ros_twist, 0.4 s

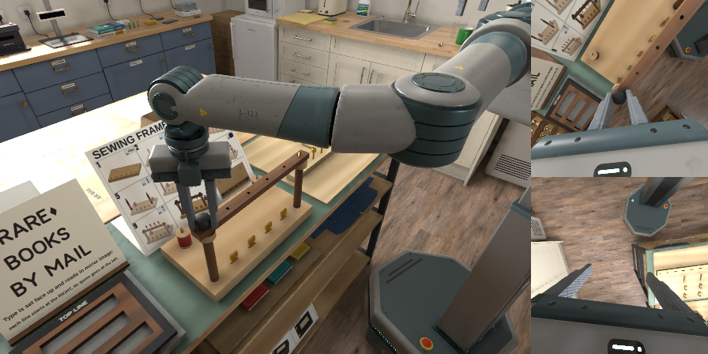R 437 -278 431, 0 0 -100, 0 100 0, 128. L 185 892 226, -1 0 -100, -46 -89 0, 32. Base. Camera -259 1015 679, 67 -41 -62, -53 -85 -2

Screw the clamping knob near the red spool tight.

right_twist: {linear: {x: 0.000, y: 0.000, z: 0.000}, angular: {x: 0.00, y: 0.00, z: 0.00}}
right_gripper: {position: 0.128}
left_twist: {linear: {x: 0.002, y: -0.001, z: 0.000}, angular: {x: -0.02, y: 0.00, z: -1.99}}
left_gripper: {position: 0.000}
cmd_vel: {linear: {x: 0.000, y: 0.000}, angular: {z: 0.000}}
